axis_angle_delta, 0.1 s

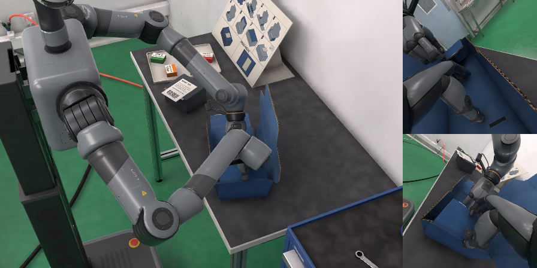R 495 -201 84, 1 1 -100, 29 96 2, 17, tips 17 23 107, 26 70 109, 6 44 75, -13 40 67. L 508 -84 17, 0 -3 -100, 27 96 -3, 96, tips 17 10 122, 29 -105 124, 6 -107 125, -18 -107 121. Base. Camera 51 -1138 1271, 22 67 -70, 94 -33 -2

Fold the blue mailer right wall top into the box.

right position: 0.1 0.0 -0.2; gripper: 2.0; thumb: 0.0 -0.3 0.0; index: 0.1 0.5 0.1; middle: 0.0 0.0 0.0; ring: 0.0 0.0 -0.1
left position: -0.1 0.1 -0.7; rotation: 0.21 0.97 -0.14 0.4; thumb: 0.1 -0.3 0.1; index: 0.0 -0.2 -0.1; middle: 0.0 0.2 0.0; ring: 0.1 0.1 -0.1
base: 0.0 0.0 0.0
